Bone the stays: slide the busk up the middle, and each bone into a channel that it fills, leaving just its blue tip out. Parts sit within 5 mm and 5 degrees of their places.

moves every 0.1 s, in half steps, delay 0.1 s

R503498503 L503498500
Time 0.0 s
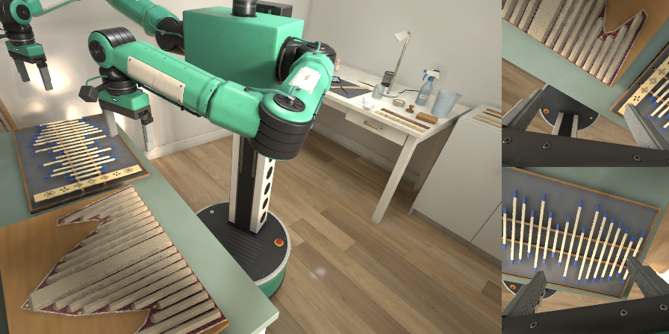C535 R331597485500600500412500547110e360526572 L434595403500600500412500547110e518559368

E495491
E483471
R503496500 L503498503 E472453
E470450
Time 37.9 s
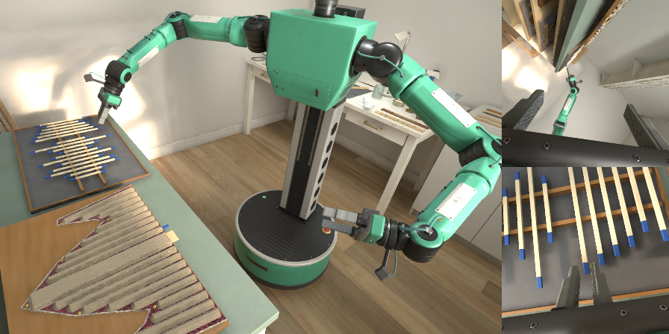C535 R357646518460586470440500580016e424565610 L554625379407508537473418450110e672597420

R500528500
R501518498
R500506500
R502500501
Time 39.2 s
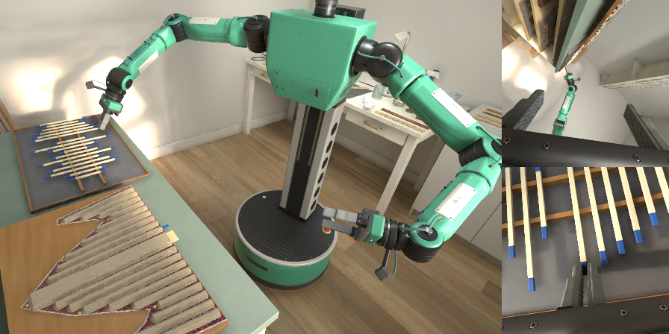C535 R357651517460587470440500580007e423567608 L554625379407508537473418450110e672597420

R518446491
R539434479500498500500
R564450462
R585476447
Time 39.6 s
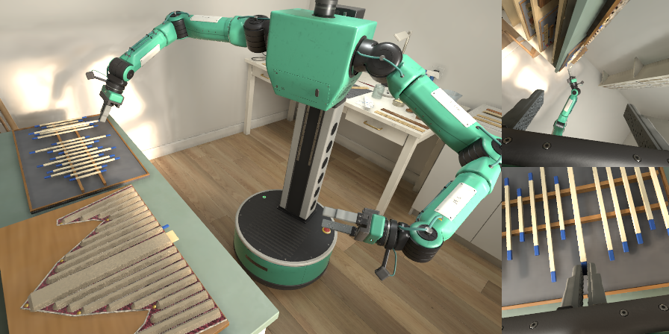C535 R363640514460587469439500579007e424564610 L554625379407508537473418450110e672597420

R590490441e489506477
R590496441500498500500e486508469
R590498441e484510464
R589502443e483516457
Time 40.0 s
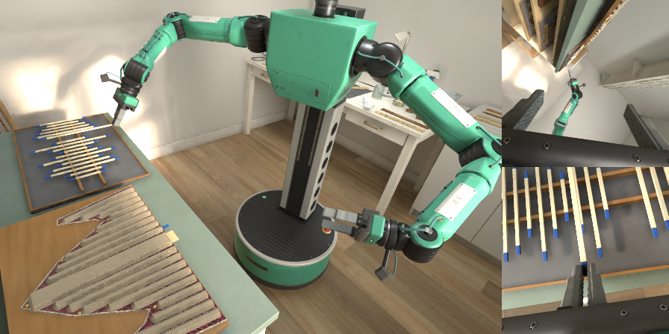C535 R382638501460587469439500579007e422565607 L554625379407508537473418450110e672598420

R591502443500498500500e483520452
R591502443e483520448
R589502443e482520440
R589504443
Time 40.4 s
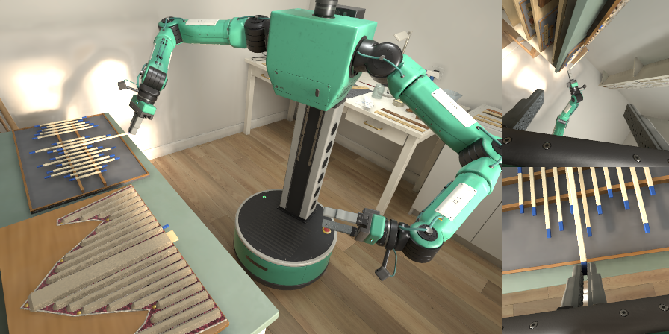C535 R402639488460586469438500578007e419569597 L554625379407508537473418450110e672597420

R591504443500498500500
R593502444
R591498443
R594496441500498500500e493524406
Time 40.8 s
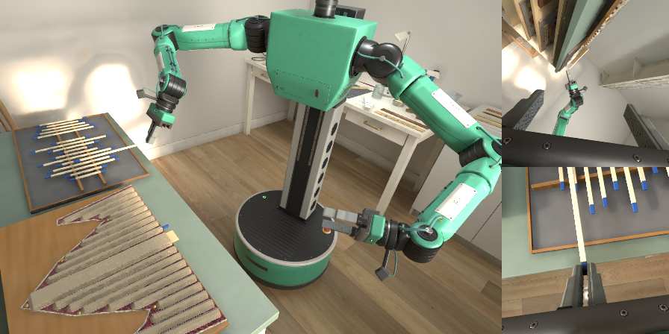C535 R421640475461587469437500578007e416575582 L554625379407508537473418450110e672598420

R593498440e498524402
R592500442e504526398
R592502446500498500500e509528400
R592498446e516528401
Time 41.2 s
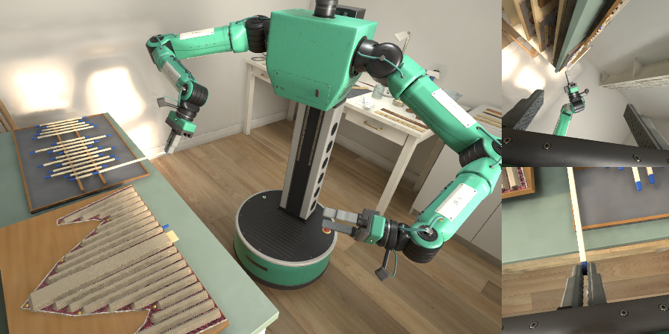C535 R441640462461587469437499577007e415580561 L554625379407508537473418450110e672597420

R593498444498498499500e524528398
R591500443e531528397
R591500443500498500500e536522395
R594498442e543522394
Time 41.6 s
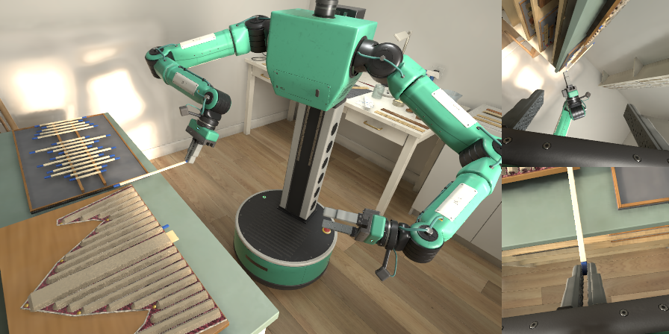C535 R461640450461587468436500577007e420586540 L554625379407508537473418450110e672597420

R594500442e551522398
R588502444e555520407
R589500443498498499500e561516409
R588498444e563514415
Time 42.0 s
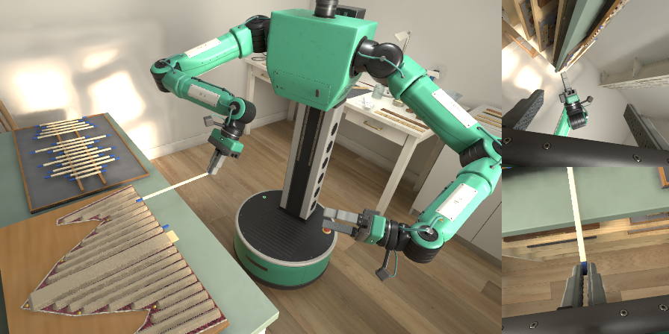C535 R481641436462587468435499576007e431591518 L555625379407508537473418450110e673597420

R578498453e558510428
R562498463
R534508480
R510520494
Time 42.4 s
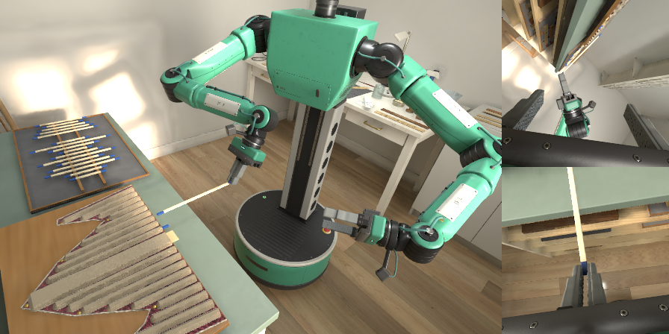C535 R497641426462587468435500576007e443593502 L555625378407508537473418450110e672597420

R498522499500498500500
R497518501
R499510502
R499502502
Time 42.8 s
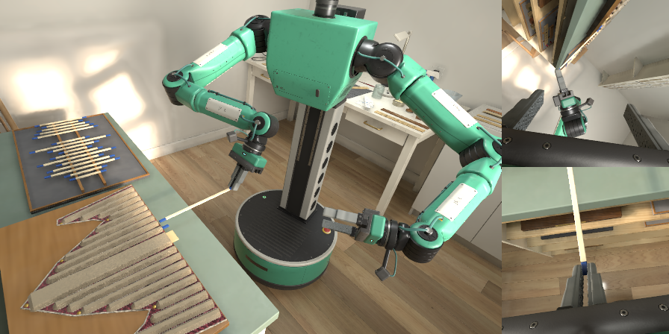C535 R497646426462587467434500575007e445595501 L554625379407508537473418450110e672597420

hold
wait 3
R497498505
hold
hold
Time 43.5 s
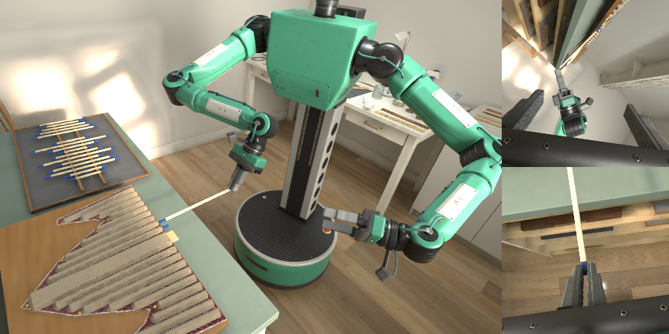C535 R497646426462587467434500575007e445596502 L555625379407508537473418450110e673597420

hold
R499498502
R499498502497500501500
R498498499
R496498498
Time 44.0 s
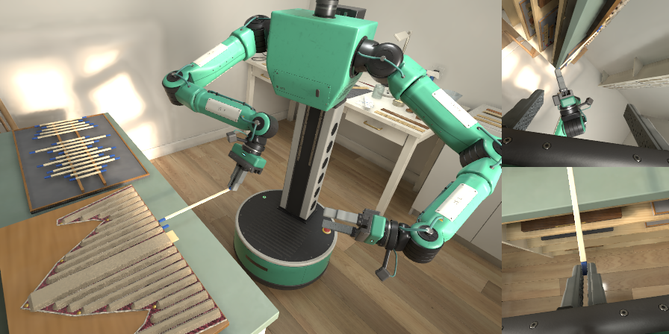C535 R496646426462586467434500575007e444596502 L555625379407508537473418450110e672597420

R494496495
R490498493
R487500494
R489500495
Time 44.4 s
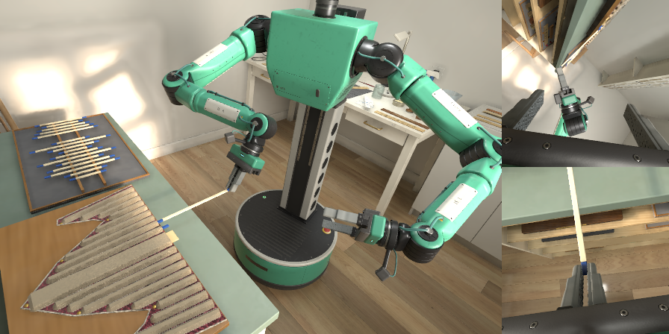C535 R495646424462586467434500575007e444595502 L555625379407508537473418450110e672597420

R495498497
hold
hold
R480500486e497490496
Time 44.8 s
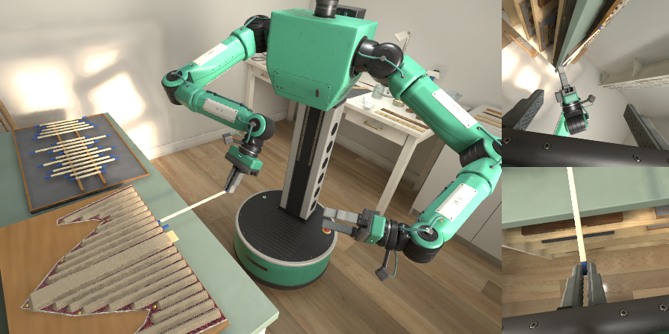C535 R494646423462586467434500575007e444595502 L555625379407508537473418450110e672597420

R458502467e495484497
R437500450e495484497
R428498442500500500500e495484496
R422496436e499486493
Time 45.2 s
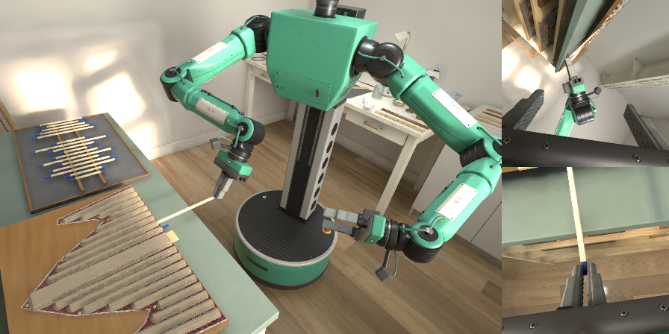C535 R484646415462586467434500576007e443593502 L555625379407508537473418450110e672597420

R413496430e502486490
R418496430e508484484
R419498433e512486479
R421500434e518490475
